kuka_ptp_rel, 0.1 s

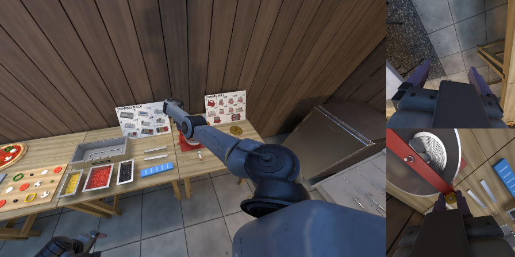R joints 58 33 40 18 63 -68 74, 467 -697 1020, 0 0 -100, 5 100 0, 29. L joints 30 -9 -20 70 10 -101 12, 569 59 1015, 0 0 -100, 0 -100 0, 94. Torso joints 616. Base. Head -74 48. Camera 182 -76 1748, 19 -64 -74, -96 -28 0

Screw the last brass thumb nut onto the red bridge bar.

R: PTP_REL {A1 0.75, A2 0.26, A3 0.80, A4 -1.07, A5 0.30, A6 1.39, A7 10.10}
R: GRIP(23.1)
L: PTP_REL {A1 0.05, A2 -0.01, A3 0.02, A4 -0.04, A5 0.00, A6 0.01, A7 -0.01}
